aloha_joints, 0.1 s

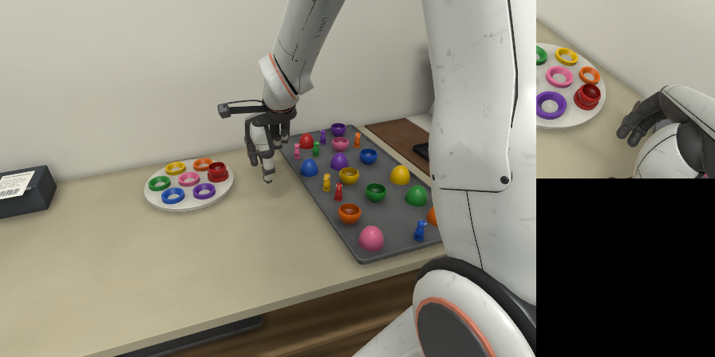R joints 19 21 115 -10 7 8, 647 -178 87, 1 0 -100, 94 -35 1, 59, tips 22 26 177, 34 107 178, 9 106 178, -14 57 93, -30 56 84. Torso joints 494. Base. Camera 42 215 521, 70 -47 -55, -59 -81 -6
[0.325, 0.374, 2.009, -0.181, 0.124, 0.144, 0.43, 0.022, 0.026, 0.177, 0.034, 0.107, 0.178, 0.009, 0.106, 0.178, -0.014, 0.057, 0.093, -0.030, 0.056, 0.084, 0.494, 0.000, 0.000, 0.000]

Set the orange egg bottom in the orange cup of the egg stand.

[0.361, 0.347, 2.046, 0.221, 0.127, -0.314, 0.44, 0.022, 0.026, 0.177, 0.034, 0.107, 0.178, 0.009, 0.106, 0.178, -0.014, 0.057, 0.093, -0.030, 0.055, 0.085, 0.494, 0.000, 0.000, 0.000]
